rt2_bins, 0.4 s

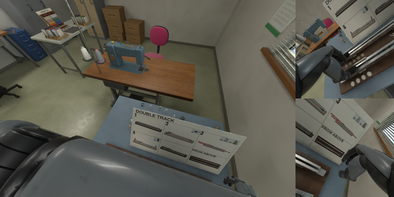R 154 -355 129, 0 0 -100, 100 -9 0, 29, tips 17 24 123, 26 69 125, 6 70 124, -13 40 66. L 66 254 81, 4 -1 -100, -100 1 -4, 29, tips 16 -24 123, 26 -70 124, 6 -69 124, -13 -40 66. Base. Camera 119 21 738, 56 17 -81, 29 -96 0

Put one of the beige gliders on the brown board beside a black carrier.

0 128 128 128 128 128 128 176 128 128 128 128 128 128 128 128 128 128 128 128 197 147 158 138 131 82 178 128 128 128 128 128 128 128 128 128 128 128 128 128 128 128
